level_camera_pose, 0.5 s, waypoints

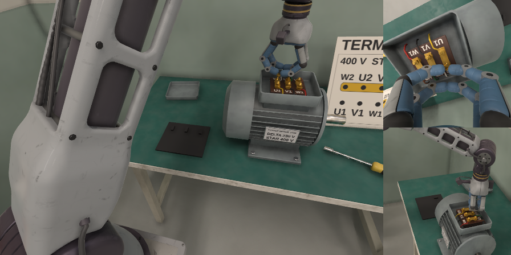R 236 298 533, 0 100 -1, -82 0 57, 5, tips 19 -11 130, 18 10 130, -18 6 130, -18 -6 130. Base. Camera 535, -5 68 73, 100 7 0
R559574383500600499418500557005t500500500i500500500m500500500r500500500 B500500500

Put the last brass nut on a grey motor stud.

R559576384500600499418500557000t500502498i500495497m500497498r500503498
